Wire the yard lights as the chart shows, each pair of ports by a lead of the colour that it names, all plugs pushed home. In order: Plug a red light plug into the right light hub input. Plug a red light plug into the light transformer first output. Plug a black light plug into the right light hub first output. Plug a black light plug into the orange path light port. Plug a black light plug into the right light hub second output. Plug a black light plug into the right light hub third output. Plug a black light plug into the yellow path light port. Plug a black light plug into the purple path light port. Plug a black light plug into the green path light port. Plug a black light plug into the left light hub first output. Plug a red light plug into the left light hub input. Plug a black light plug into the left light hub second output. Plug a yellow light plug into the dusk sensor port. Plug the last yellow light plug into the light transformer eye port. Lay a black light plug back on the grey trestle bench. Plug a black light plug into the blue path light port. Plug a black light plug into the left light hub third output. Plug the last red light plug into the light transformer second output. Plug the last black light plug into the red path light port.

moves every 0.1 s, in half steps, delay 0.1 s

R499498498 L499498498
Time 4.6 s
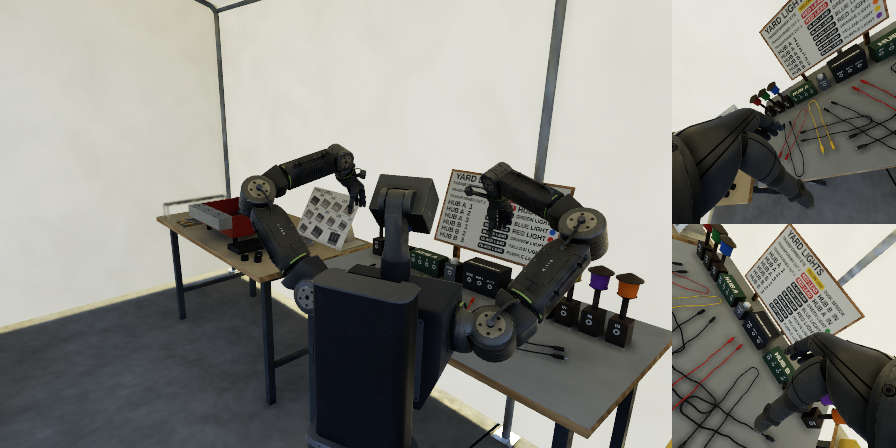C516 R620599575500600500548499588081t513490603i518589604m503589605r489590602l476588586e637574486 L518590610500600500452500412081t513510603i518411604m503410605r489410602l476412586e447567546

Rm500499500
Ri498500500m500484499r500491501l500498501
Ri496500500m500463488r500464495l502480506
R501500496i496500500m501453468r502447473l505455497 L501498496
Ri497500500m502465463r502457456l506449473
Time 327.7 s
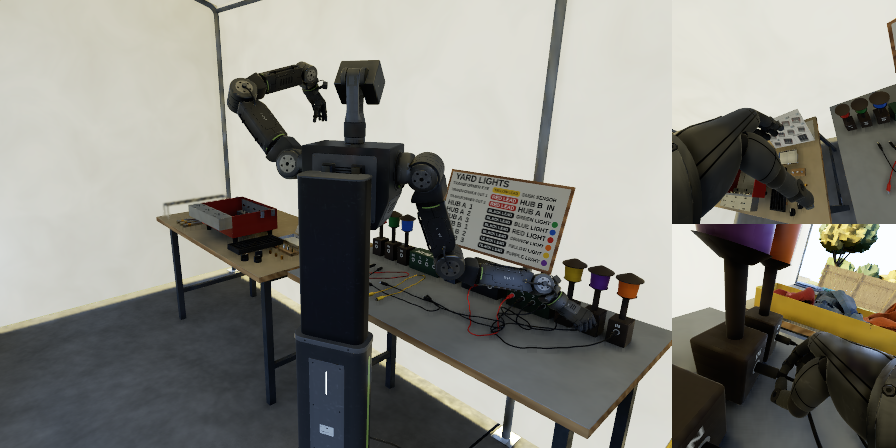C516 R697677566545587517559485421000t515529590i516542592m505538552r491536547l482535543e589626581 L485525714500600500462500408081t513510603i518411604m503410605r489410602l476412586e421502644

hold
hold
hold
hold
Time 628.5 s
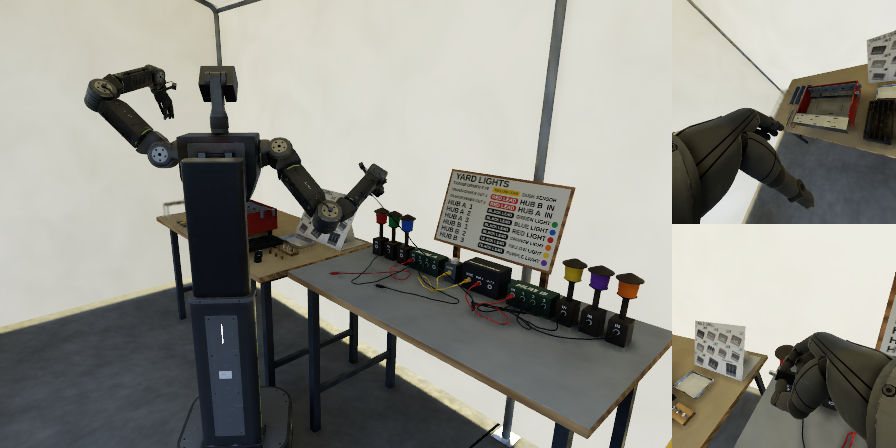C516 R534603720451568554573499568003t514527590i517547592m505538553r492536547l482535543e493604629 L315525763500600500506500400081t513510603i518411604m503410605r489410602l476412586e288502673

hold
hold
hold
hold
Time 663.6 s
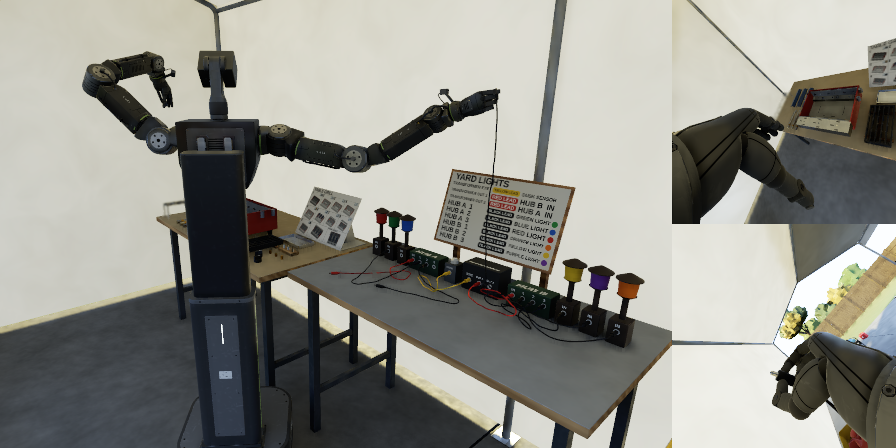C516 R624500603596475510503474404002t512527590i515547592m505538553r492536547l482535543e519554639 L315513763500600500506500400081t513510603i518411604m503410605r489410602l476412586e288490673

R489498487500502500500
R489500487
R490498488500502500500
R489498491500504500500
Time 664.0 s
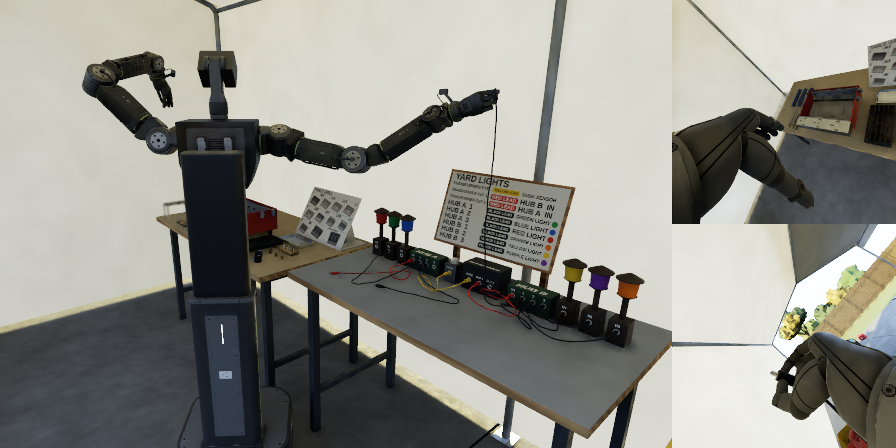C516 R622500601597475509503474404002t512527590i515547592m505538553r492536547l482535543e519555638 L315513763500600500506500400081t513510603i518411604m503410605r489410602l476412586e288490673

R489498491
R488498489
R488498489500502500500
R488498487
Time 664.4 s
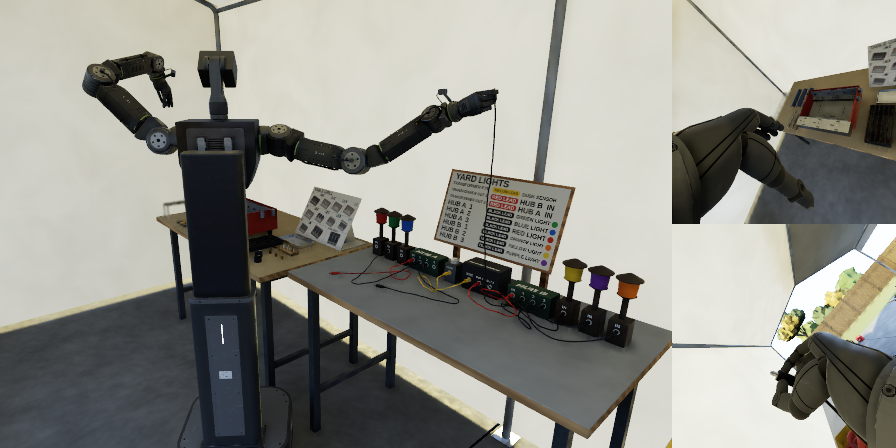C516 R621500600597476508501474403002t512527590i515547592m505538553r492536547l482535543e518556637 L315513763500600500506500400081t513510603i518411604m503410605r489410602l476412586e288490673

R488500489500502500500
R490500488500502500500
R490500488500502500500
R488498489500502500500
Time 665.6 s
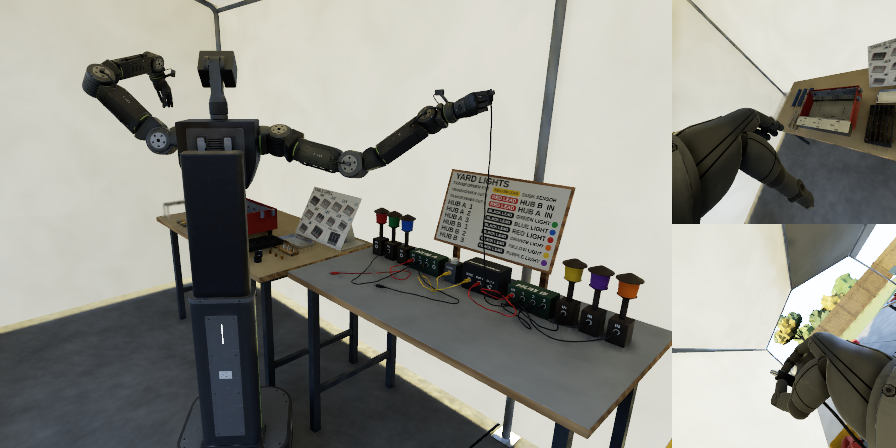C516 R617500594597476504497474403003t513527590i515547592m505538553r492536547l482535543e516558634 L315512763500600500506500400081t513510603i518411604m503410605r489410602l476412586e288490673

R489500491
R489498491
R489498491501502502500
R489496491
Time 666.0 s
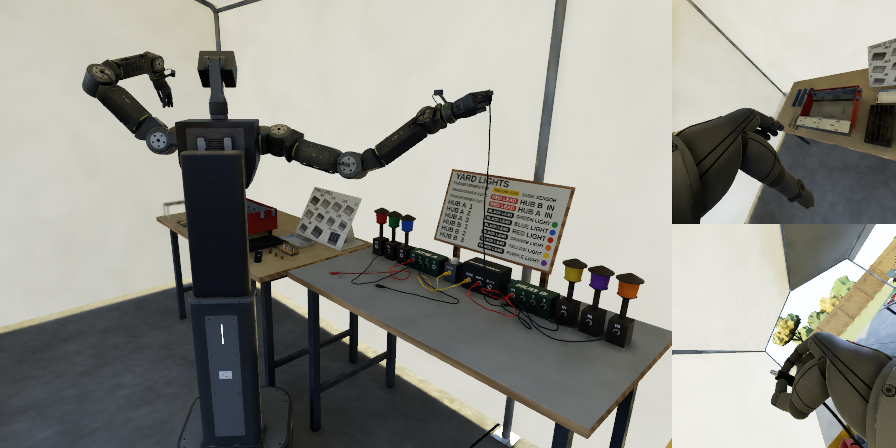C516 R615501592597476502496474404003t513527590i516547592m505538553r492536547l482535543e515559633 L315513763500600500506500400081t513510603i518411604m503410605r489410602l476412586e288490673

R490496488500504500500
R490498488
R490500488500504500500
R488500489
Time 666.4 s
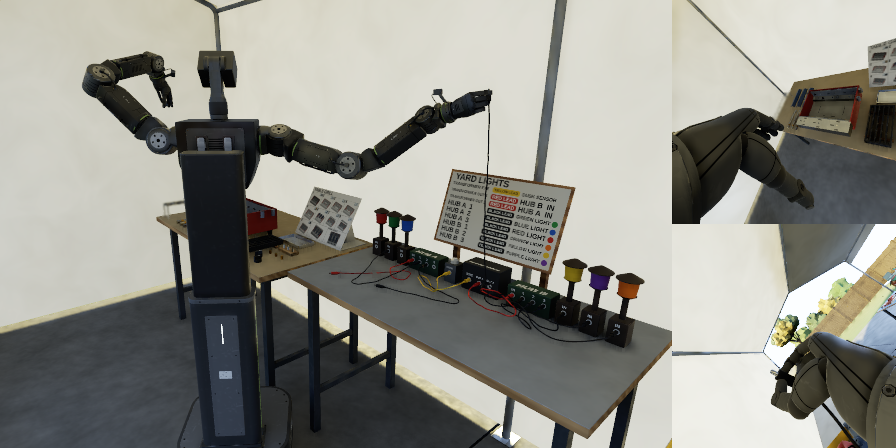C516 R614501590597477500494474404003t513527590i516547592m505538553r492536547l482535543e515559632 L315512763500600500506500400081t513510603i518411604m503410605r489410602l476412586e288490673

R488498489
R488500487500502500500
R488500487500504500500
R488500487
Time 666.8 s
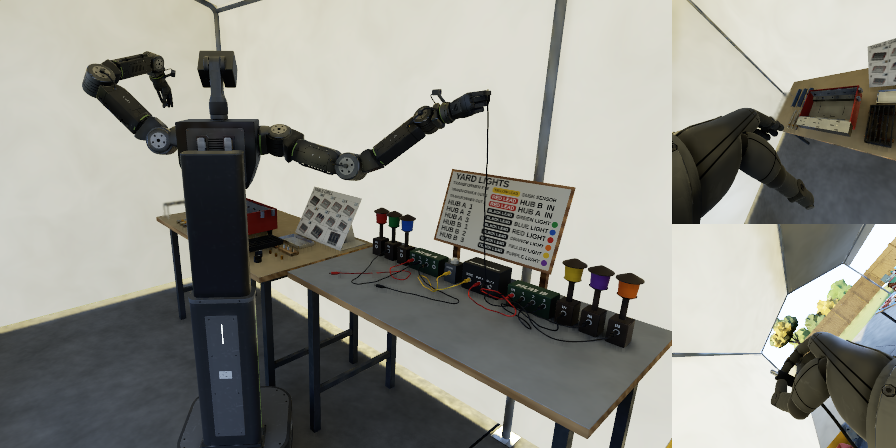C516 R612501588597477499493474404003t513527590i516547592m505538553r492536547l482535543e514560631 L315512763500600500506500400081t513510603i518411604m503410605r489410602l476412586e288490673

R489498487
R490498488500502500500
R490498488501504502500
R488498489
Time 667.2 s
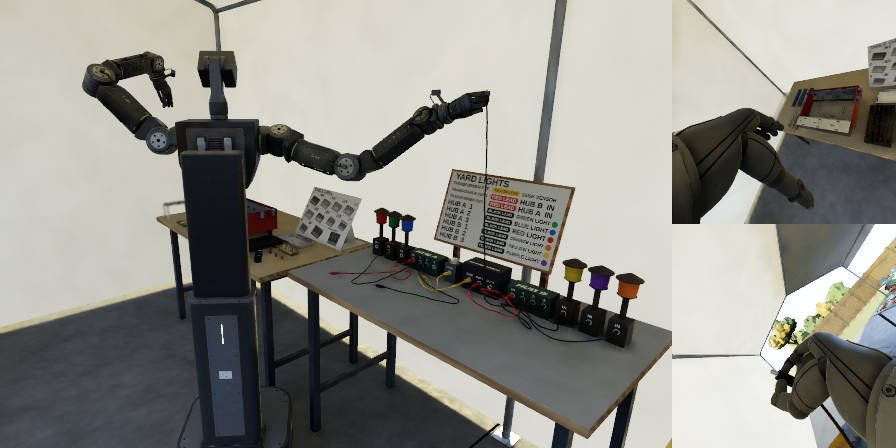C516 R611501585597478497491474404003t513527590i516547592m505538553r492536547l482535543e513560630 L315512763500600500506500400081t513510603i518411604m503410605r489410602l476412586e288490673

R488498489
R488498489500502500500
R490500488500504500500
R490500488
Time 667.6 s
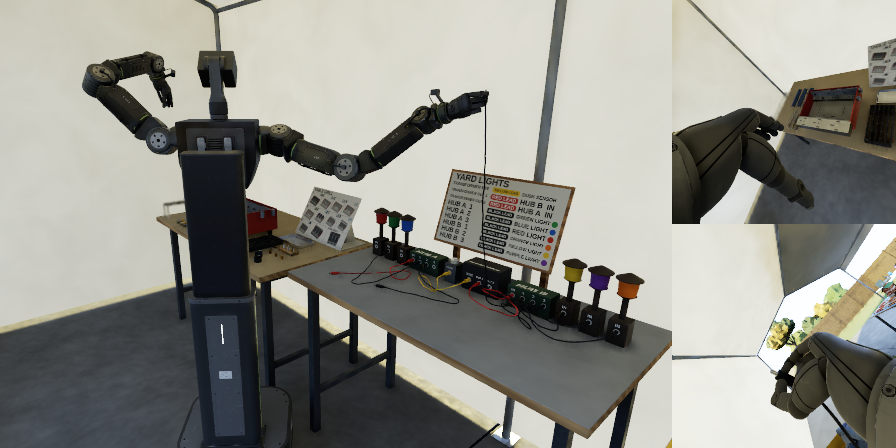C516 R610501584597478496490474404003t514527590i516547592m505538553r492536547l482535543e513560629 L315513763500600500506500400081t513510603i518411604m503410605r489410602l476412586e288490673

R491500490500504500500
R490500488
R488500489500504500500
R488500489
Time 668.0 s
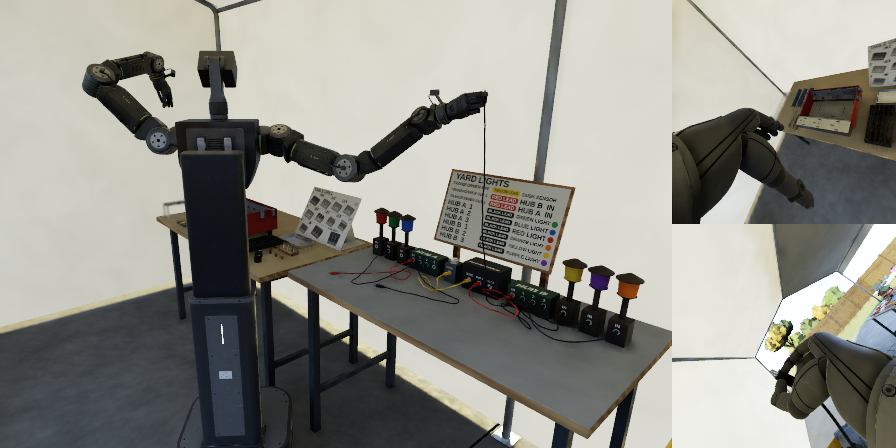C516 R608502581597478493488474404003t514527590i516547592m505538553r492536547l482535543e512561629 L315513763500600500506500400081t513510603i518411604m503410605r489410602l476412586e288490673

R488500489501504502500
R488500489e492502488
R488500489e492502488
R488500489498502501500e493502490
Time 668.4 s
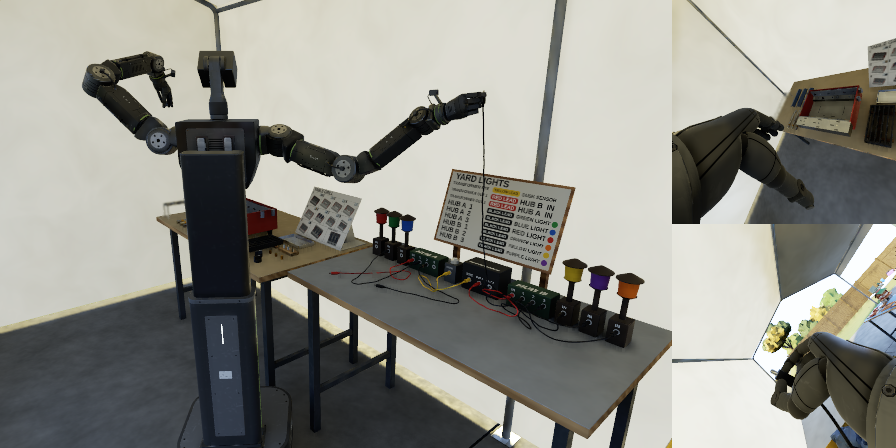C516 R607502580597479492486475404003t514527590i516547592m505538553r492536547l482535543e512561628 L315513763500600500506500400081t513510603i518411604m503410605r489410602l476412586e288490673

R488500489498504501500e494502495
R488502489
R489502491500504500500
R491500492
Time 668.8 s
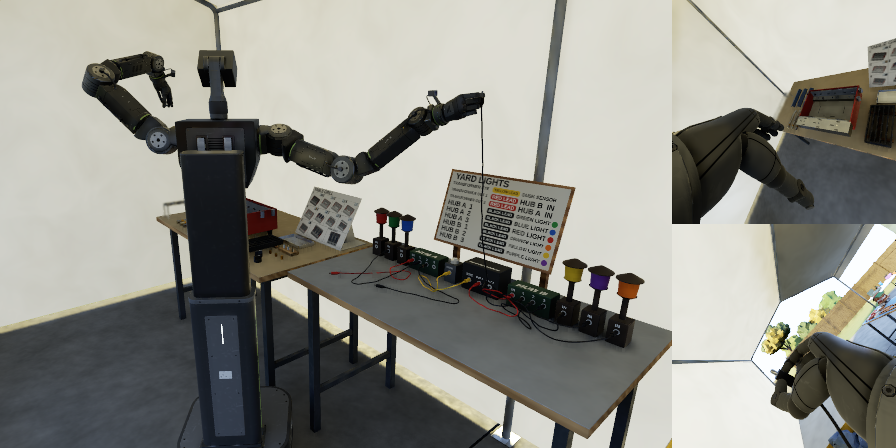C516 R605503577597479490484474405003t514527590i516547592m505538553r492536547l482535543e510562626 L315512763500600500505500400081t513510603i518411604m503410605r489410602l476412586e288489673

R494498494
R494498495500502500500
R494498495
Rt500509496i502491495
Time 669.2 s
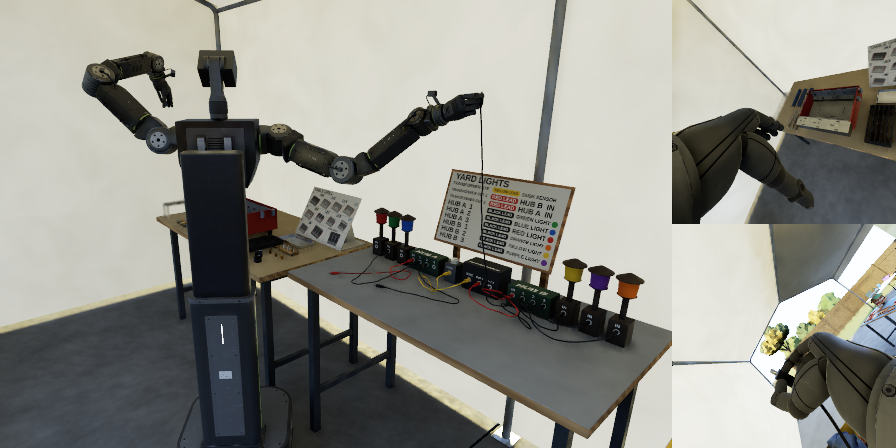C516 R604503576597479489483474405003t514527590i516547592m505538553r492536547l482535543e510562626 L315512763500600500506500400081t513510603i518411604m503410605r489410602l476412586e288489673

hold
hold
hold
hold
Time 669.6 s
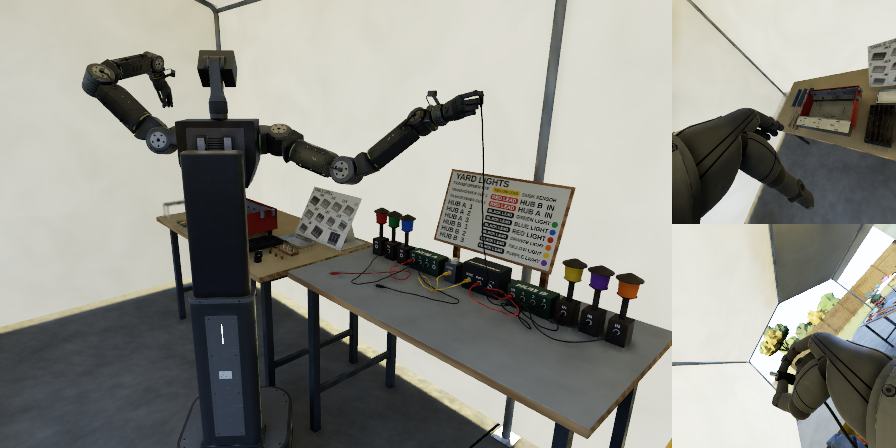C516 R604503576597479488483474405002t512527590i518546592m505538553r492536547l482535543e510562626 L315512763500600500506500400081t513510603i518411604m503410605r489410602l476412586e288489673

hold
hold
hold
Rt504509496i499492495
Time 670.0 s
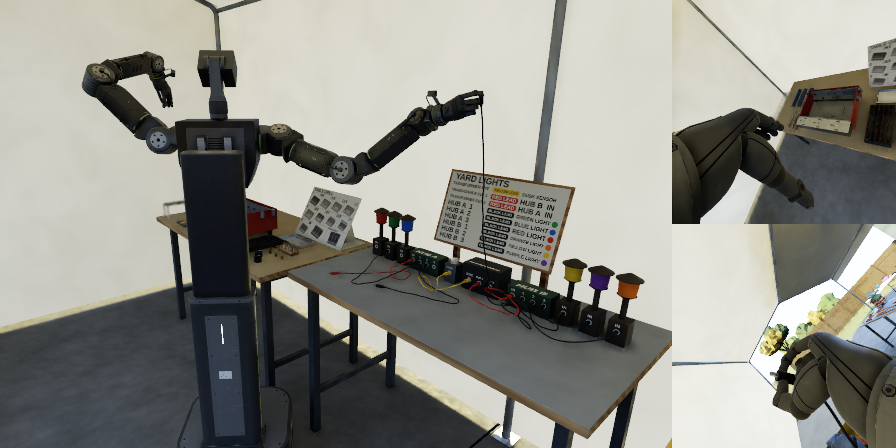C516 R604503576597479488483474405002t512528590i518546592m505538553r492536547l482535543e510562626 L315512763500600500506500400081t513510603i518411604m503410605r489410602l476412586e288489673

hold
hold
hold
hold
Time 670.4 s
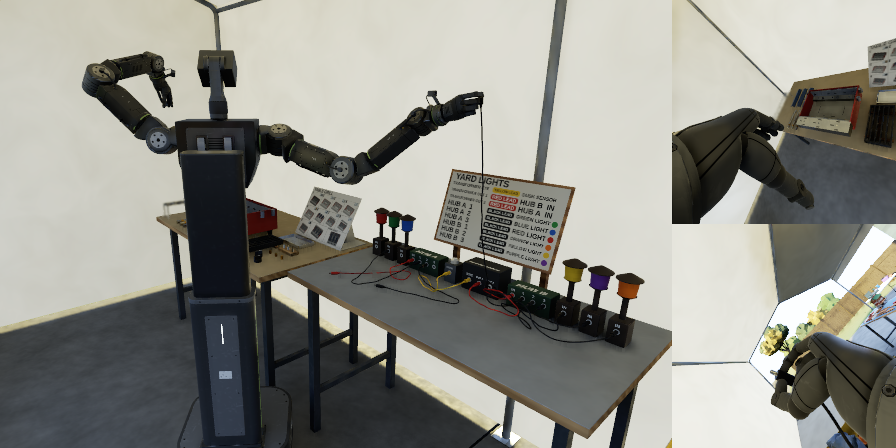C516 R604503576597479488483474405002t514527590i517547592m505538553r492536547l482535543e510562626 L315512763500600500506500400081t513510603i518411604m503410605r489410602l476412586e288489673

hold
hold
hold
hold
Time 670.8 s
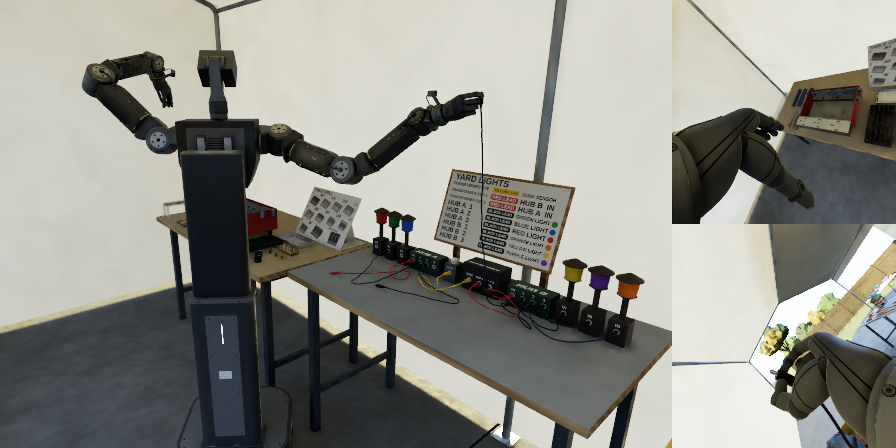C516 R604503576597479488483474405002t514527590i517547592m505538553r492536547l482535543e510562626 L315512763500600500506500400081t513510603i518411604m503410605r489410602l476412586e288489673

hold
hold
hold
hold
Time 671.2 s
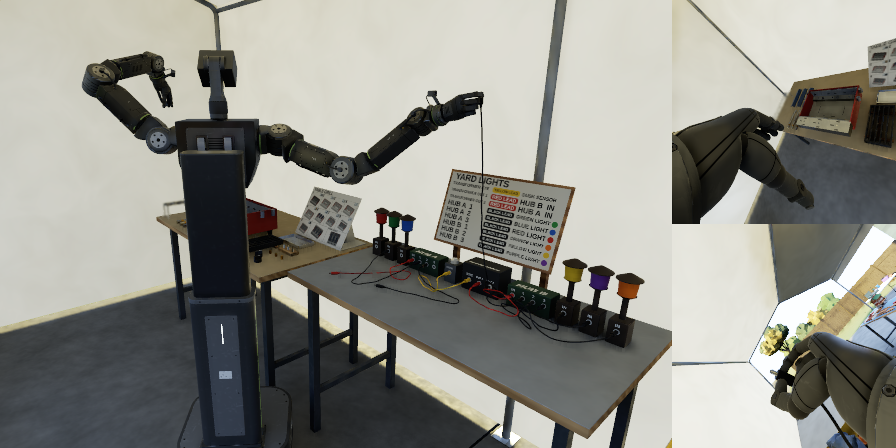C516 R604503576597479488483474405002t514527590i517547592m505538553r492536547l482535543e510562626 L315512763500600500506500400081t513510603i518411604m503410605r489410602l476412586e288489673

hold
hold
hold
hold
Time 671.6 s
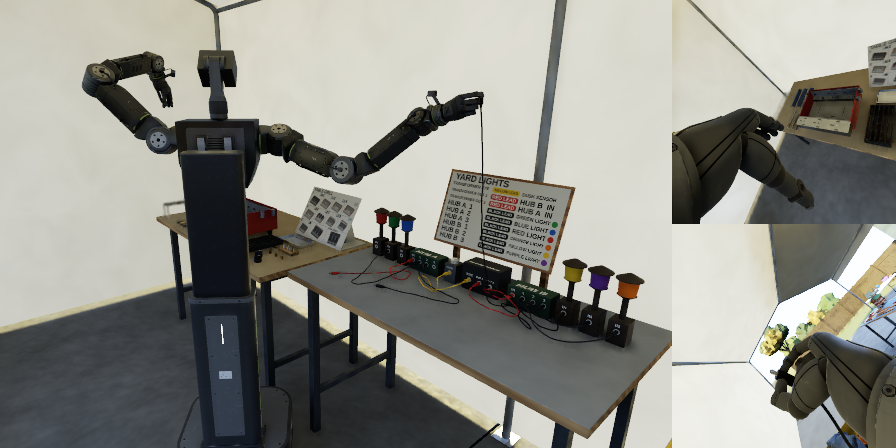C516 R604503576597479488483474405002t514527590i517547592m505538553r492536547l482535543e510562626 L315512763500600500506500400081t513510603i518411604m503410605r489410602l476412586e288489673

hold
hold
hold
hold
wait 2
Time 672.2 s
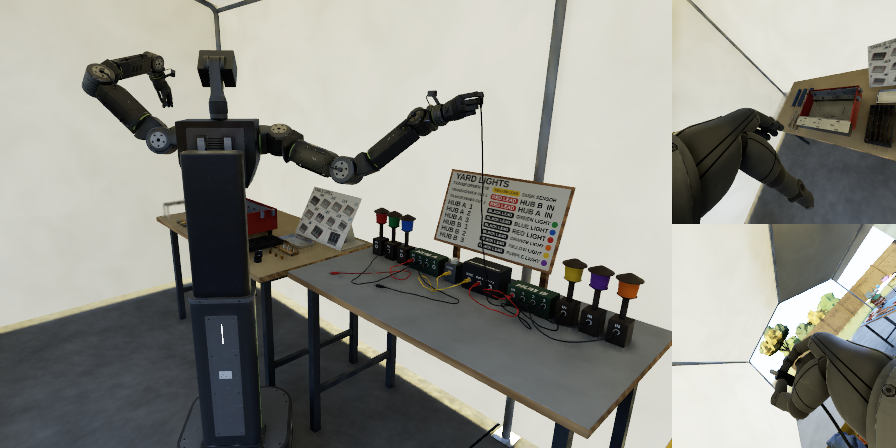C516 R604503576597479488483474405002t514527590i517547592m505538553r492536547l482535543e510562626 L315512763500600500506500400081t513510603i518411604m503410605r489410602l476412586e288489673

hold
hold
hold
hold
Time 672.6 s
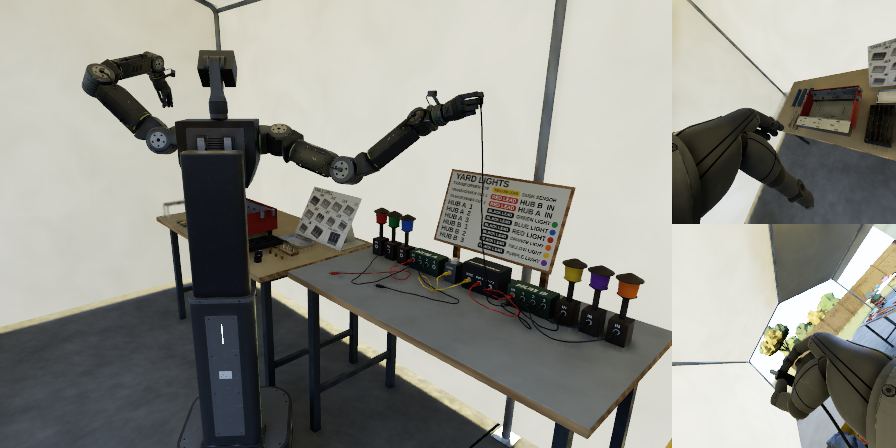C516 R604503576597479488483474405002t514527590i517547592m505538553r492536547l482535543e510562626 L315512763500600500506500400081t513510603i518411604m503410605r489410602l476412586e288489673

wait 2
R498504501e499506498 L498506501e501508502
R498520501e499520498 L498520501e501522502
R498538501e500538500 L496540501e500540500
R498554501e501554502 L496556501e497552499
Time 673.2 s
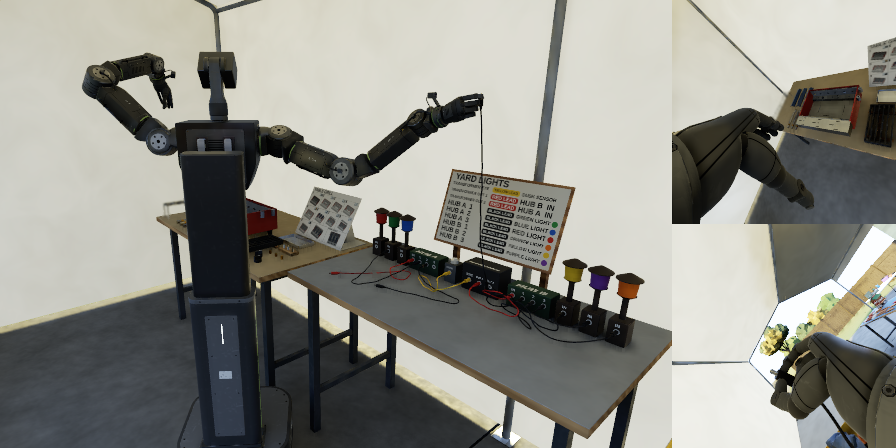C516 R604505576597479488483474405002t514527590i517547592m505538553r492536547l482535543e510563626 L315515763500600500506500400081t513510603i518411604m503410605r489410602l476412586e288491673

R498562501e499560503 L498564501e496558499
R496556501e498556501 L498560501e497554499
R496550501e500552500 L498552501e500550500
R498542501e501546497 L496544499e502548499
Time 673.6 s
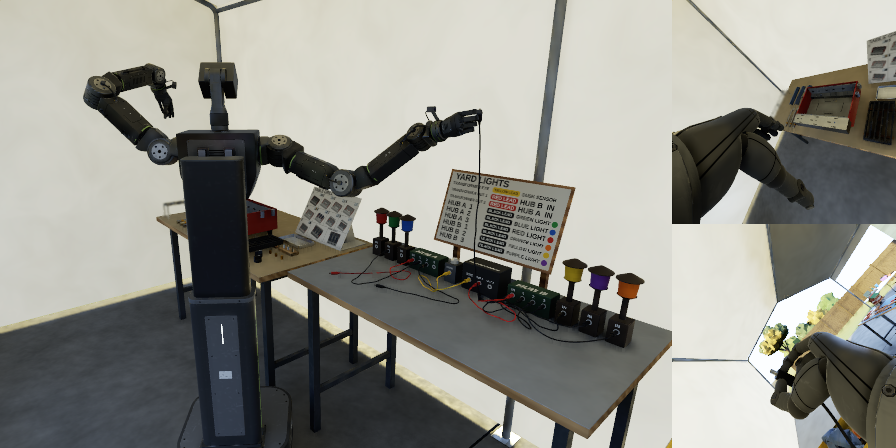C516 R604515576597479488483474405002t514527590i517547592m505538553r492536547l482535543e510573626 L315525763500600500505500400081t513510603i518411604m503410605r489410602l476412586e287500673

R497530499e501534497 L497530499e504540501
hold
hold
hold
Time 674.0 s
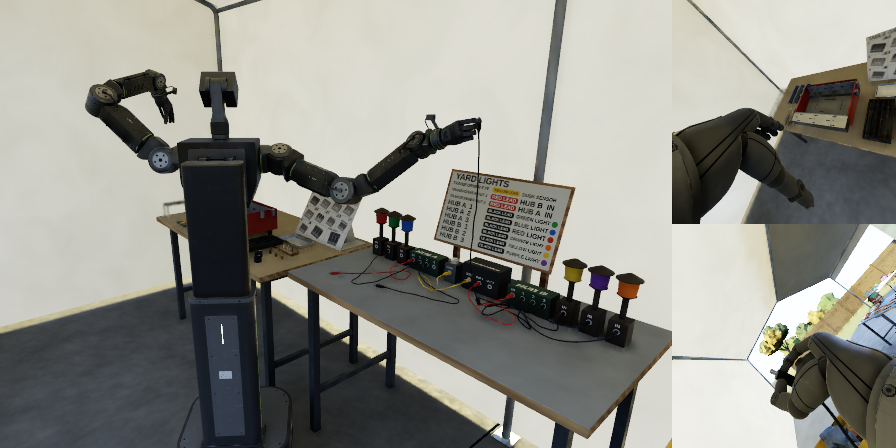C516 R604520576597479488483474405002t514527590i517547592m505538553r492536547l482535543e510580626 L315530763500600500506500400081t513510603i518411604m503410605r489410602l476412586e288507673

hold
hold
R498498501
hold
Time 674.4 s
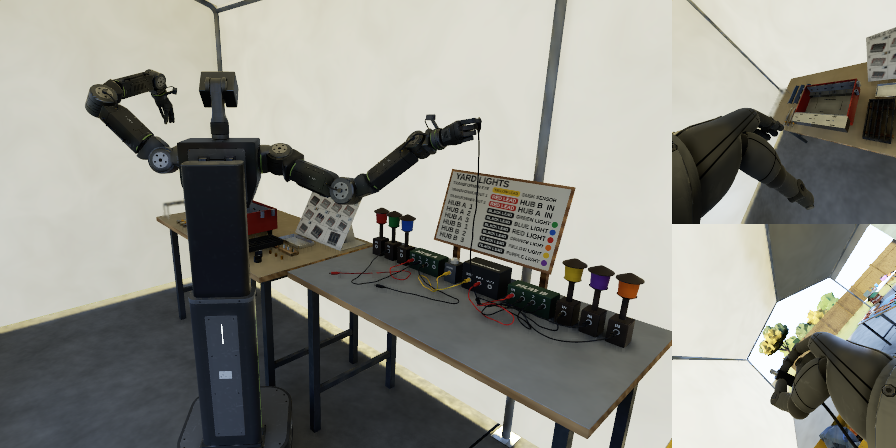C516 R604520576597479488483474405002t514527590i517547592m505538553r492536547l482535543e510580626 L315530763500600500506500400081t513510603i518411604m503410605r489410602l476412586e288507673

hold
hold
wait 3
R496500501
R492502507503498501500
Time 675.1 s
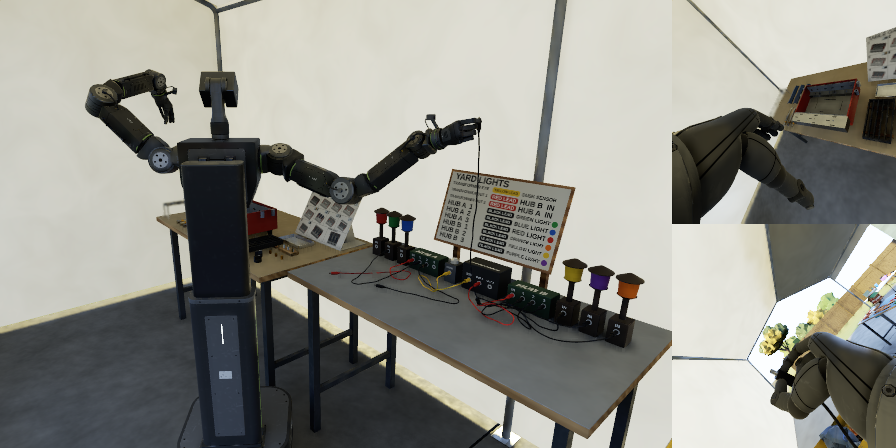C516 R604520576597479488483474405002t514527590i517547592m505538553r492536547l482535543e510580626 L315530763500600500506500400081t513510603i518411604m503410605r489410602l476412586e288507673

R486506515503496503500
R477510528506492505500
R470516539508488506500
R461522550509484510500
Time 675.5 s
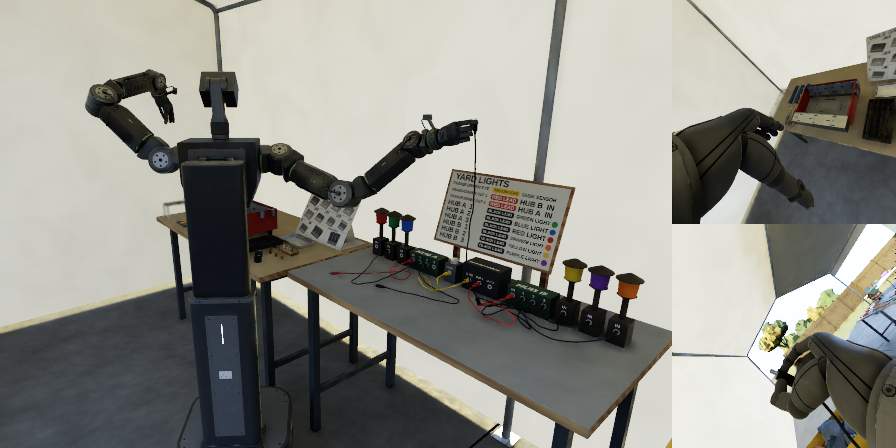C516 R601522580598482491487477404002t514527590i517547592m505538553r492536547l482535543e507584625 L315530763500600500506500400081t513510603i518411604m503410605r489410602l476412586e288507673

R456528560510480512500
R454530567511476513500
R453532569511474513500e455542477
R452532568509474514500e452536475
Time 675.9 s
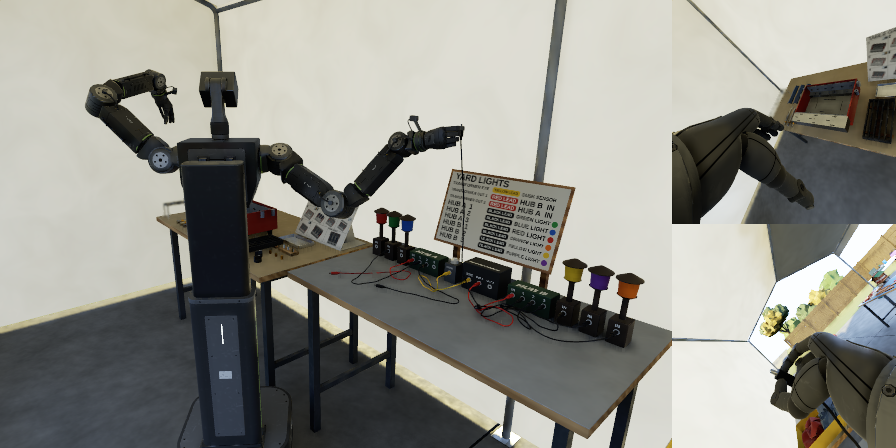C516 R594527590599488501499482402002t514527590i517547592m505538553r492536547l482535543e502591623 L315530763500600500506500400081t513510603i518411604m503410605r489410602l476412586e288507673

R449532564509474514500e452534475
R449534564507472515500e451530478
R449538564507470517500
R451538564505470517500
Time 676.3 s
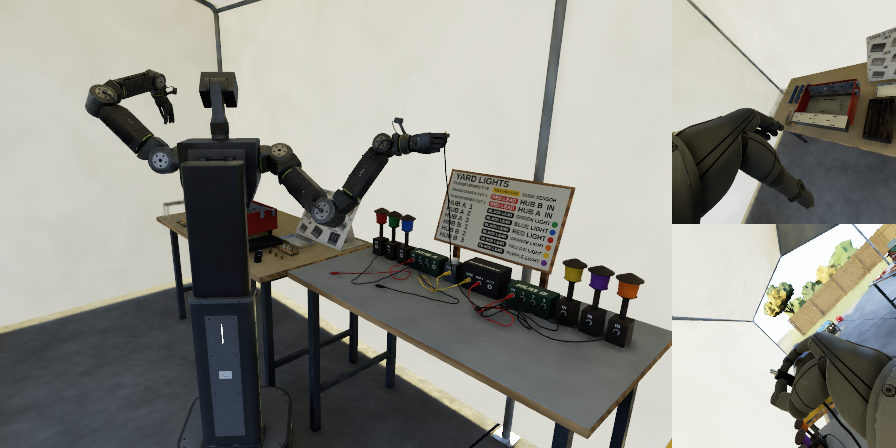C516 R586533602599496515515488402002t514527590i517547592m505538553r492536547l482535543e495597619 L315530763500600500506500400081t513510603i518411604m503410605r489410602l476412586e288507673

R450538562503468516500
R452538559501468516500
R451540557499466517500
R454538552498466515500e446512475
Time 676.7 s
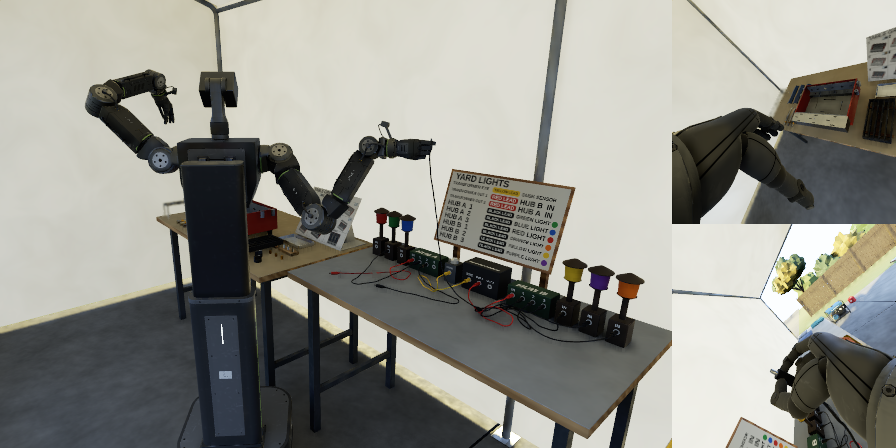C516 R577540613594505533533492406002t514527590i517547592m505538553r492536547l482535543e486602616 L315530763500600500506500400081t513510603i518411604m503410605r489410602l476412586e288507673

R455536550498466515500e445508473
R457532549498466513500
R457532549498464513500
R456534547496464514500e468518500
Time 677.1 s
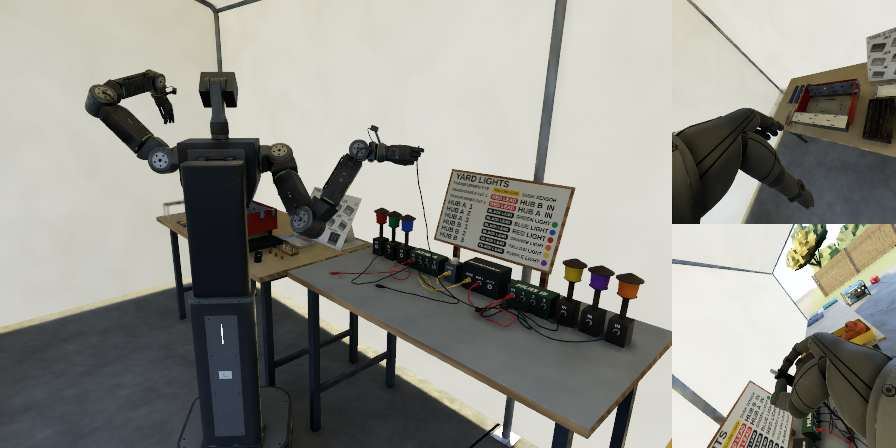C516 R569547623585513550551495414002t514527590i517547592m505538553r492536547l482535543e478604613 L315530763500600500506500400081t513510603i518411604m503410605r489410602l476412586e288507673

R458536545496464514500e473522508
R459538542493464513500e473520507
R461538544493464513500
R463538541493466511500
